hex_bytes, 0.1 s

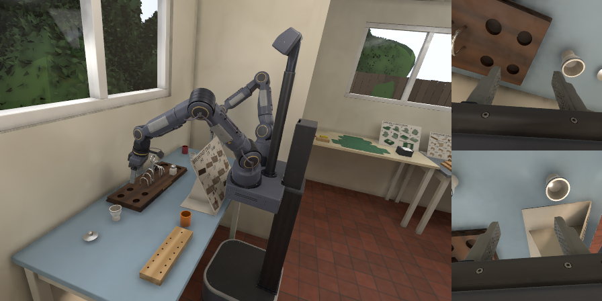R 0 536 1453, -7 98 -19, 95 0 -31, 71. L -355 552 942, -20 98 3, -4 2 -100, 68. Base. Camera 721, 4 37 93, 99 -11 0

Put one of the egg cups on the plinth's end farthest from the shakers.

8178BD85A7FF8408025D57848FC82F7E986A7A75C4800800800
